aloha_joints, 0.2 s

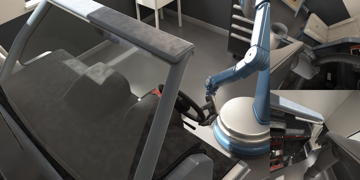R joints 108 15 -69 72 -113 98 -128, 843 8 1772, 0 0 -100, 100 0 0, 136, tips 21 -15 175, 30 148 177, 6 149 178, -18 150 173, -40 147 146. L joints 37 66 -94 97 9 -82 -103, 525 699 1012, 75 60 -28, 62 -49 61, 14, tips 20 -47 175, 29 -83 179, 5 -82 179, -17 -84 172, -40 -79 156. Torso joints 755. Camera 673 2043 2513, 13 -74 -66, -99 -6 -13
[0.652, 1.144, -1.644, 1.685, 0.153, -1.438, -1.790, 0.10, 0.020, -0.047, 0.175, 0.029, -0.083, 0.179, 0.005, -0.082, 0.179, -0.017, -0.084, 0.172, -0.040, -0.079, 0.156, 1.885, 0.253, -1.207, 1.249, -1.969, 1.716, -2.235, 1.00, 0.021, -0.015, 0.175, 0.030, 0.148, 0.177, 0.006, 0.149, 0.178, -0.018, 0.150, 0.173, -0.040, 0.147, 0.146, 0.755]

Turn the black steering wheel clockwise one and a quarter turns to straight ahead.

[0.649, 1.148, -1.641, 1.703, 0.151, -1.452, -1.774, 0.00, 0.022, -0.060, 0.171, 0.029, -0.073, 0.175, 0.006, -0.076, 0.177, -0.017, -0.082, 0.172, -0.039, -0.077, 0.155, 1.885, 0.256, -1.206, 1.254, -1.968, 1.717, -2.232, 1.00, 0.021, -0.015, 0.175, 0.030, 0.148, 0.177, 0.006, 0.149, 0.178, -0.018, 0.150, 0.173, -0.040, 0.147, 0.146, 0.756]
